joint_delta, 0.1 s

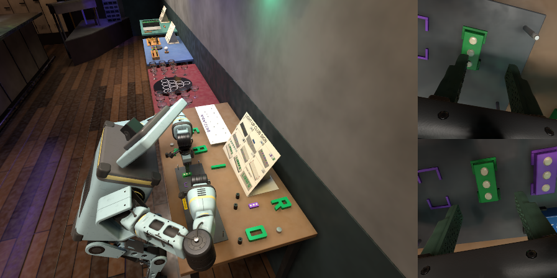R joints 136 51 -103 134 97 -83 79, 371 -195 53, 0 -1 -100, -6 100 -1, 64. L joints 120 37 -85 132 93 -94 95, 358 118 53, -1 0 -100, 0 100 0, 46. Torso joints 358. Base. Camera 248 -839 1018, 20 76 -62, 96 -27 -2

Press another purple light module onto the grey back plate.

R503485511412524483307500 L510594517519524488429500 T501
